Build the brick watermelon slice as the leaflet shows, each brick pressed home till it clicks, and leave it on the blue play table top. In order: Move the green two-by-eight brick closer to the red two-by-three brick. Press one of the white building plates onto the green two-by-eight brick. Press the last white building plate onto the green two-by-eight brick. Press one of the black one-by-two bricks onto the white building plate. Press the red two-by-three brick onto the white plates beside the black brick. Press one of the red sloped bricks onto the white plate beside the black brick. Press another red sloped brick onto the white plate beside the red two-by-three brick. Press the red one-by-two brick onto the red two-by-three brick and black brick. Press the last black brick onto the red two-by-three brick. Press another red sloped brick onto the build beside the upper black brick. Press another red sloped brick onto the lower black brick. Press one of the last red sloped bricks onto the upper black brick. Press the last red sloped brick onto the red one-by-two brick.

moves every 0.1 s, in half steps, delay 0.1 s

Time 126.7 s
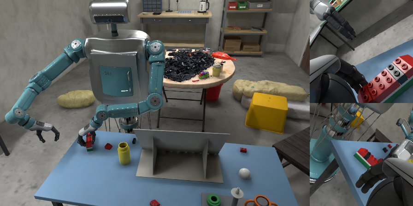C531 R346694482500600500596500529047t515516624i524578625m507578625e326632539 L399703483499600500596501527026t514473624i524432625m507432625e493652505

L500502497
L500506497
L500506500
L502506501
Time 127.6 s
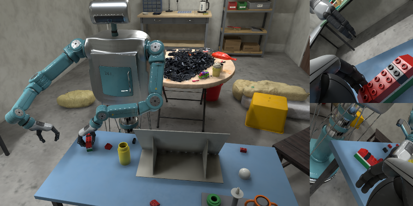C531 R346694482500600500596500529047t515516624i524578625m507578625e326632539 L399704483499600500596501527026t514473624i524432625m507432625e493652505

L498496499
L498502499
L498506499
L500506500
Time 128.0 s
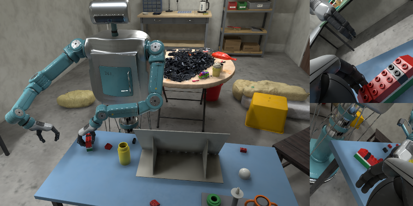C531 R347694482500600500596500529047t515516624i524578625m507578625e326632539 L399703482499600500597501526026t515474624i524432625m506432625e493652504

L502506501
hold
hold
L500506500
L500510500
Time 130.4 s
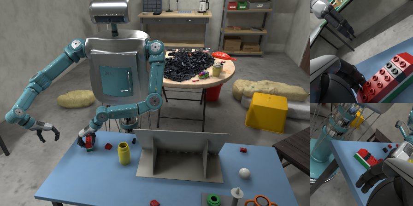C531 R347694482500600500596500529047t515516624i524578625m507578625e326632539 L398705482498600499597502526027t515475624i524433624m506433624e492653505

L503500502t500502500i500498500m500499500
L502500501t500502500i500498500m500498500
L500500500t500502500i500497500m500497500
Lt500507500i500492501m500491501
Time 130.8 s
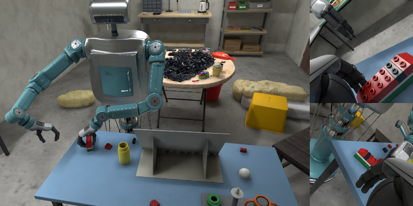C531 R347694482500600500596500529047t515516624i524578625m507578625e326632539 L399705483499600500597501526031t514478624i524431624m506431624e492653505

Lt501507500
hold
Li500497500
L500498500
L500492500m500499500
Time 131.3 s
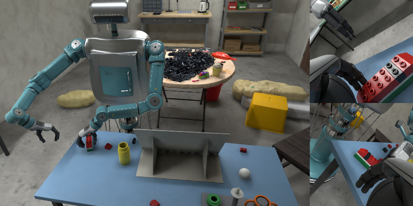C531 R346694482500600500596500529047t515516624i524578625m507578625e326632539 L399705483499600500597501526046t515484624i524423625m506423625e492653505

L500484500
L500476500
L502470501t500497500i500503500m500502500
L500472500501500498500t500491500i500508500m500508500
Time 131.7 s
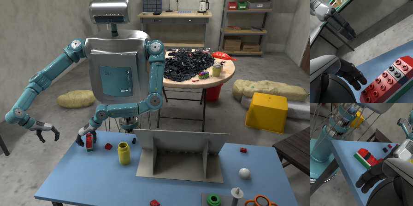C531 R346694482500600500596500529047t515516624i524578625m507578625e326632539 L399702483499600500597501526048t515485624i524422625m506422625e493652504

L500478500t500488500i500512500m500511500
Lt500489500i500512500m500511500
Lt500490500i500512500m500511500
Lt500491500i500510500m500511500
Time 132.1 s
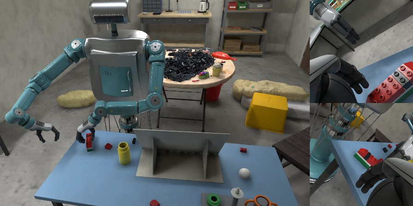C531 R346694482500600500596500529047t515516624i524578625m507578625e326632539 L399697483500600500597500526026t515474624i524433625m506432625e493651503

L500502500t500492500i500505500m500504500
L499504502t500497500i500503500m500504500
L499506502t500501500m501500500
L499510502t500497499i499504499m500503499
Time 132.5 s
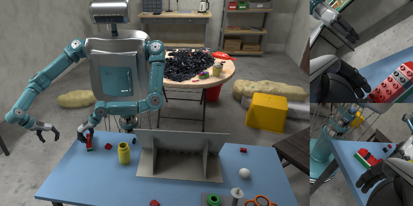C531 R347694482500600500596500529047t515516624i524578625m507578625e326632539 L399697483500600500597500526008t515465624i524442626m506441625e493651503

L500514500t500498500i500501500m500501500
L500514500t500496499i500502499m500502499
L500512500t500494498i500503499m500503499
L500514500t500494498m500502499
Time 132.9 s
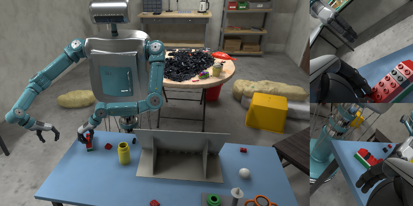C531 R347694482500600500596500529047t515516624i524578625m507578625e326632539 L399700483500600500597500526006t515464624i524444625m506443625e493651504

L500516500
L500520500t501492498i499504499m500501500
L501524498
Lt501490497i499504498m500502499
hold
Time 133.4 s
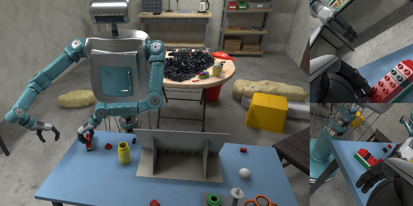C531 R347694482500600500596500529047t515516624i524578625m507578625e326632539 L398700483499600500597501526004t515464624i524444625m506445624e492651504

L503518500
L503510500
L501494498t501488496i498507498m500501499
L501478498
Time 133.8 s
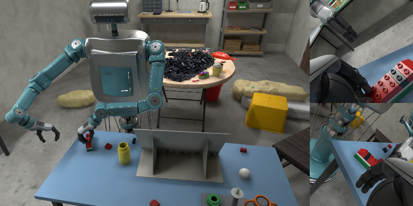C531 R347694482500600500596500529047t515516624i524578625m507578625e326632539 L399700483500600500597500526003t515463623i524443625m506447623e492651504

L500464500t501491497i499507498m499500500
L500466500t502495499i499506498m500498501
L500480500t502496499
Lt500505503i500498501m501496503
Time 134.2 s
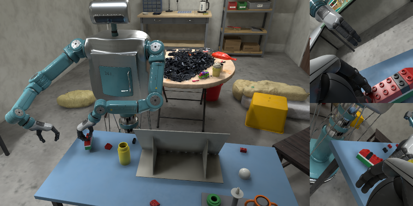C531 R347694482500600500596500529047t515516624i524578625m507578625e326632539 L399694483500600500597500526000t515458622i524445625m506447623e493650502

Lt500506502
hold
Li500499500 B500502500
B500510501
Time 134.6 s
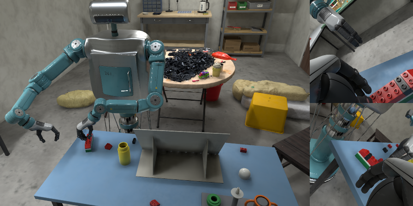C531 R346694482500600500596500529047t515516624i524578625m507578625e326632539 L399693483500600500597500526004t515462624i524444626m507443625e493650502

B500524502
B501539504
B501547505
L504500498 B501546504
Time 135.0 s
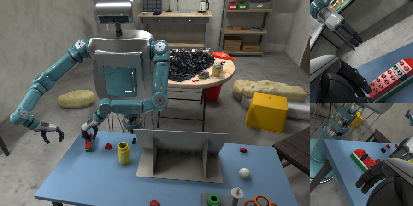C531 R356694479501600500596499529047t515516624i524578625m507578625e336632536 L409693481500600500596500527005t515463624i524443625m507443626e503650500

B501536503
B501521502
hold
hold
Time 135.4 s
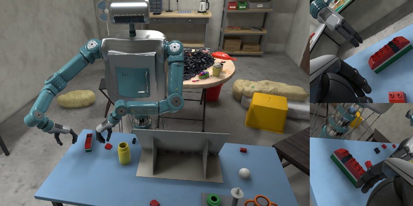C531 R374694474500600500595500530047t515516624i524578625m507578625e352632531 L427693477499600500596501528005t515463624i524443625m507443626e520650498

hold
hold
hold
hold
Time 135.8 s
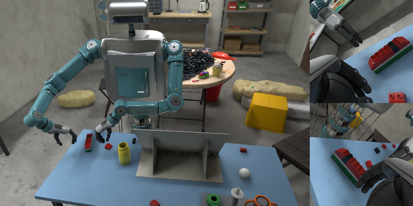C531 R373694475500600500595500530047t515516624i524578625m507578625e352632532 L425693477500600500596500528005t515463624i524443625m507443626e519650498

hold
Lt500501501i501498501
Lt499510503i500487503m499504497
Lt500524503i499471503m498515477
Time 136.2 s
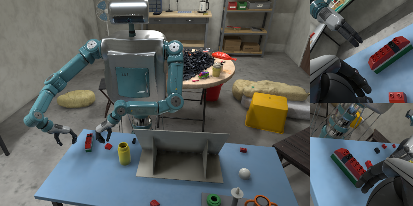C531 R373694475500600500595500530047t515516624i524578625m507578625e352632531 L426693477500600500596500528005t515463624i524443626m507443626e519650498

Lt500538500i496464500m499516459
Lt501538496i493467496m500508460
Lt500527496i493478495m501498472
Lm501497488
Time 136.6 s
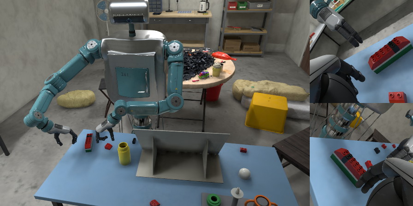C531 R373694475500600500595500530047t515516624i524578625m507578625e352632531 L426693477500600500596500528051t515498626i520406627m505460587e519650498

hold
hold
R489492502 L512488501500498500500t500492501i499505501
R478482504 L529474501500496500500t500486501i499510501
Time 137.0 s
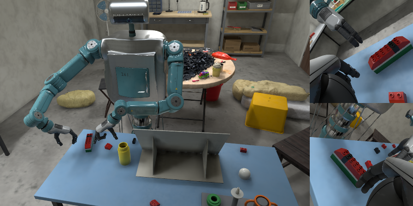C531 R373694475500600500595500530047t515516624i524578625m507578625e352632531 L426693477500600500596500528071t515512623i516394624m506457575e519650498

R462464505 L564464504500492500500t500485501i499511501
R450450508 L595464508500488500500t500488500i500513500
R437442509 L613474509500484500500t500488500i500513500
R433442511 L622486511501482498500t500493500i500513500
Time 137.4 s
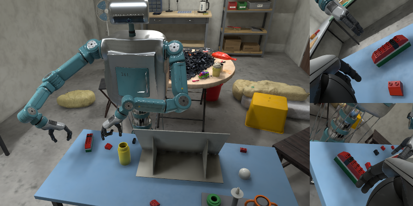C531 R366687476500600500595500530047t515516624i524578625m507578625e349628533 L438686478499600500594501533049t515496624i515408625m506457575e532650498

R437448509 L627492514501480498500t500494500i500506500
R447456506 L630496517501480498500t500496500i500505500
R465470505 L630498517501478498500
R479484502 L626500516501478498500t500502500i500501500
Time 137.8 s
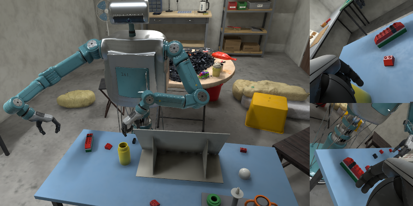C531 R352676478501600500595499530047t515516624i524578625m507578625e345622534 L465684480499600500589501546034t515487624i515419625m506457575e557648506

R490496500499500502500 L627504514500478500500t500497500i500505500m500500499
L628508513500478500500t500499500i500501500
L629510515501476498500t500496500i500504500
L629510515501478498500t500499500i500498500
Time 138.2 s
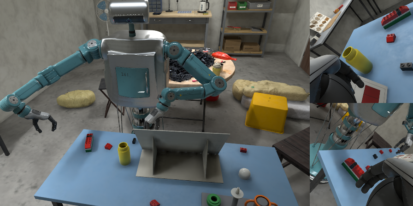C531 R350674478500600499595500530047t515516624i524578625m507578625e345621534 L493685483499600499580501561030t515485624i515423625m506457574e582635521

R500500500 L626516513500480500500
L625522510500480500500i500498500
L623530509500480500500
L618538510500482500500
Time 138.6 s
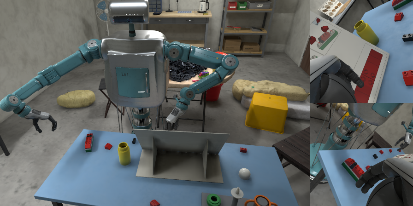C531 R350674478500600499595500530047t515516624i524578625m507578625e345621534 L520688486499600499569501573030t515484624i515422625m506457574e597608532

L602540511501486498500
L583538510501490498500
L553530505
L522522503
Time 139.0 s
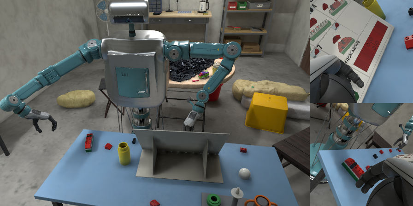C531 R350674478500600499595500530047t515516624i524578625m507578625e345621534 L542696488500600500561500579030t515484624i515422625m506457574e598594533

L504512501
hold
hold
hold
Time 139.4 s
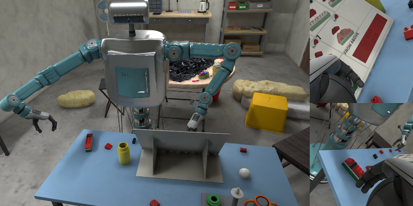C531 R350674478500600499595500530047t515516624i524578625m507578625e345621534 L545699489500600500560500580030t515484624i515422625m506457574e598595534

L501510498
L501522498
L502534497
L502542497
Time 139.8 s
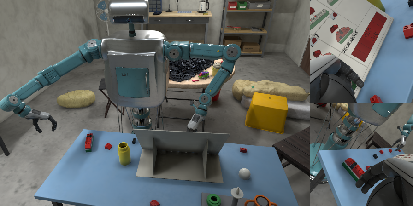C531 R350674478500600499595500530047t515516624i524578625m507578625e345621534 L545701489500600500560500580030t515484624i515422625m506457574e598597534

L502540497
L503532500
L502520501
L500512500
